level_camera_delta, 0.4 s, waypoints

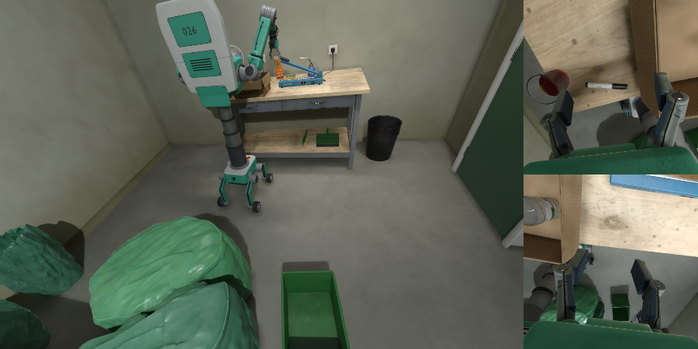R 55 411 2125, 0 100 0, 95 0 -32, 61. L -422 509 2266, 6 99 15, 95 0 -32, 102. Base. Camera 1606, -10 62 78, 99 16 0

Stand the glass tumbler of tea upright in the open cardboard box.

R499500500 L384545530489499504509 B500500500
